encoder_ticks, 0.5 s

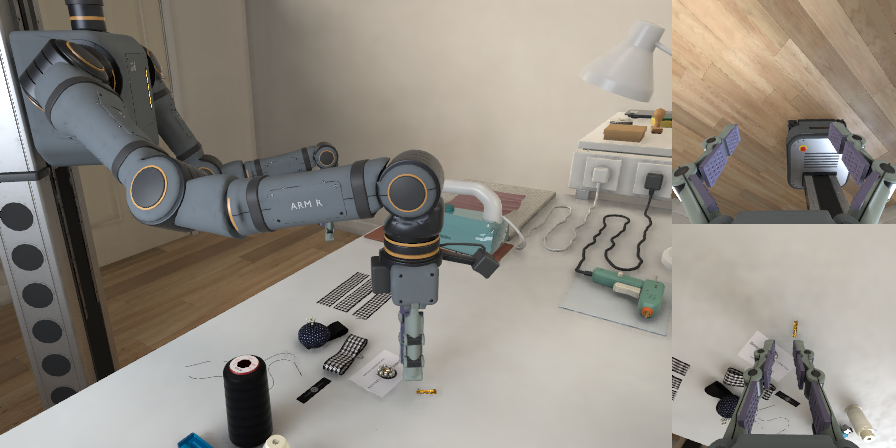R joints 44 41 51 29 -100 -16, 543 -562 781, 3 0 -100, -16 -99 0, 24. L joints 22 0 80 0 -101 0, 532 216 653, 0 0 -100, 0 -100 0, 106. Torso joints 590. Camera 384 -1044 1148, 13 93 -35, 99 -14 -2
2551,2514,2629,2382,913,1869,24,2295,2048,2956,2047,894,2049,106,590

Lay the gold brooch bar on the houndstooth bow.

2639,2495,2494,2321,977,1826,24,2295,2048,2957,2047,893,2049,106,590
